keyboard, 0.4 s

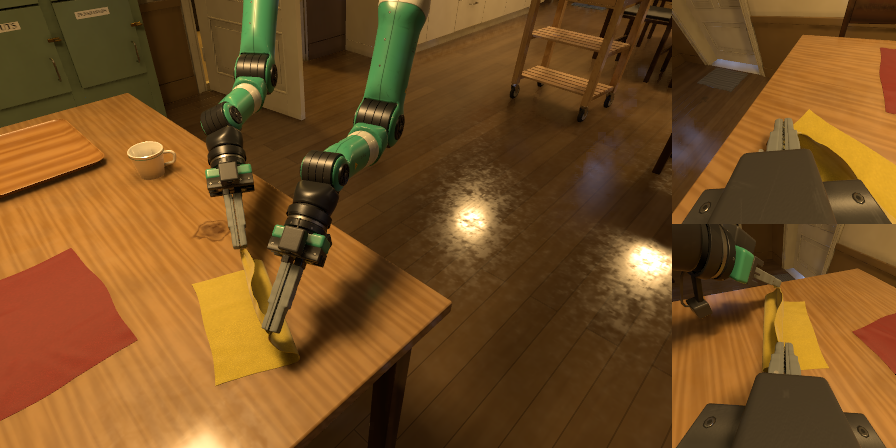R -169 498 586, 21 53 -82, -97 1 -24, 1. L -90 498 407, -29 55 -78, -93 0 36, 1. Base. Camera 570, 0 62 79, 100 0 0

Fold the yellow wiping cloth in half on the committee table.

R> a42 f23 s16 i1 e11 x1 L> a42 f24 s19 i2 e3 l1 x1
